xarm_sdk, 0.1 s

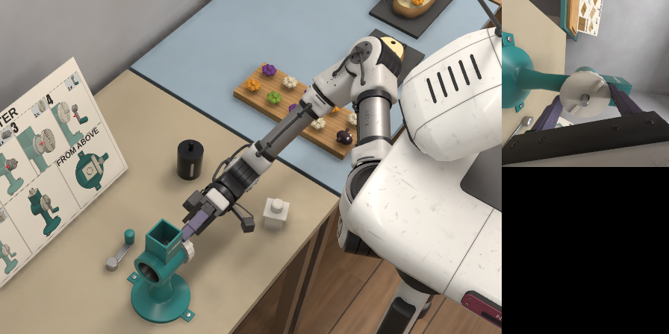R 563 131 150, 2 100 0, -36 1 93, 84. Base. Camera 54 907 1532, 28 -57 -77, -83 -55 11
arm.set_servo_cartesian([562.7, 130.7, 150.5, 90.2, 21.0, 179.0])
arm.set_gripper_position(649)
base.move(0.0, 0.0, 0.0)

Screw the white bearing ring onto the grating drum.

arm.set_servo_cartesian([562.1, 130.7, 150.2, 90.3, 18.9, 179.0])
arm.set_gripper_position(615)
base.move(-0.3, 0.0, 0.0)
